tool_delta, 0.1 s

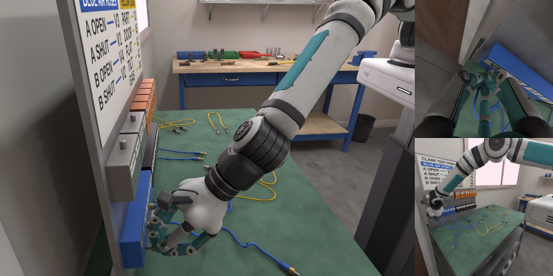R -76 387 353, -64 77 -5, 16 20 97, 9, tips 0 -12 146, 12 -4 147, 8 10 147, -6 12 147, -12 -7 147. Base. Camera 520, 0 45 90, 100 -1 0

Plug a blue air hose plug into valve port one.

R502499501500500500506t500500500i499501499m499500500r496461475l522533473 B500500500
